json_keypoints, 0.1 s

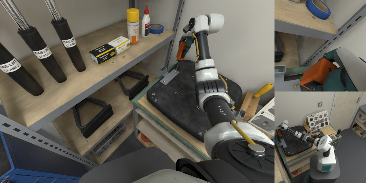R 592 -526 275, 3 3 -100, 99 -17 3, 36, tips 15 19 124, 24 70 125, 6 70 126, -10 43 55, -22 42 51. Base. Head -20 50. Camera 73 -31 677, 59 -22 -78, -34 -94 0
{"arm": {"points": [587.6, -529.2, 394.8, 564.1, -521.1, 274.1, 619.0, -530.5, 275.7], "thumb": [15.2, 19.4, 124.4], "index": [23.8, 69.8, 125.4], "middle": [6.1, 70.4, 125.6], "ring": [-10.3, 43.0, 55.5], "little": [-22.0, 42.2, 50.7]}, "base": [0.0, 0.0, 0.000], "head": [-0.348, 0.873]}

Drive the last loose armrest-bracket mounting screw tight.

{"arm": {"points": [587.7, -529.2, 393.0, 571.5, -522.3, 272.5, 611.8, -529.2, 273.6], "thumb": [18.3, 55.2, 112.5], "index": [21.5, 51.1, 119.5], "middle": [6.3, 53.7, 119.0], "ring": [-10.6, 42.4, 56.0], "little": [-21.5, 42.1, 50.8]}, "base": [0.1, 0.0, 0.001]}
